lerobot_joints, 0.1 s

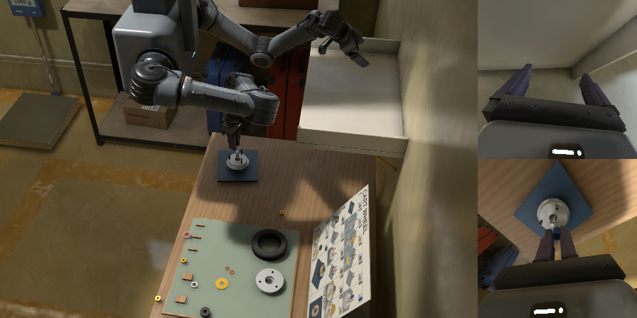R joints 76 -6 -115 108 -72 -21 46, 225 49 129, 0 0 -100, -38 -93 0, 17. L joints 46 12 -18 97 -27 -108 41, 662 243 462, 59 38 -71, -22 92 31, 94. Torso joints 618. Base. Camera 529 -1406 1459, -14 71 -69, 98 18 -2
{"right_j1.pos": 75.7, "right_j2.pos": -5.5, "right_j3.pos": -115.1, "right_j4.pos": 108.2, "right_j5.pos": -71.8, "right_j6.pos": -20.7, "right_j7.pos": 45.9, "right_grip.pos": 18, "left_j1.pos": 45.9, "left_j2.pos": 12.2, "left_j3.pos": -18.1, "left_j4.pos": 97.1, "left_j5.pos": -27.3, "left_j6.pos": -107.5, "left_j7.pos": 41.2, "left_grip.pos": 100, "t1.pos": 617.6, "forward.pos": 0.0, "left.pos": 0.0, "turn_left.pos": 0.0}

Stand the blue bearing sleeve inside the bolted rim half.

{"right_j1.pos": 75.6, "right_j2.pos": -5.5, "right_j3.pos": -115.2, "right_j4.pos": 107.6, "right_j5.pos": -71.5, "right_j6.pos": -20.6, "right_j7.pos": 45.2, "right_grip.pos": 9, "left_j1.pos": 45.9, "left_j2.pos": 12.2, "left_j3.pos": -18.1, "left_j4.pos": 97.1, "left_j5.pos": -27.3, "left_j6.pos": -107.5, "left_j7.pos": 41.2, "left_grip.pos": 100, "t1.pos": 617.5, "forward.pos": 0.0, "left.pos": 0.1, "turn_left.pos": 0.0}
